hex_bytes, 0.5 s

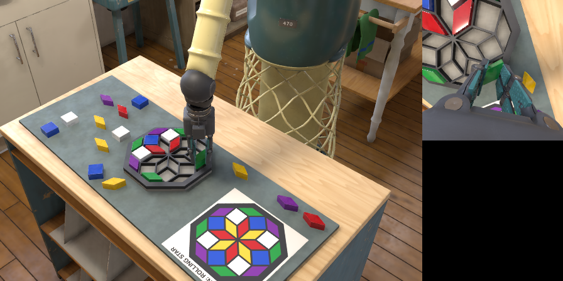R -38 912 982, 0 100 0, 100 0 -1, 27. Base. Camera 987, -1 66 75, 100 1 0

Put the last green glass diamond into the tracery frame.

8037FE8E8800800800D0D800800800
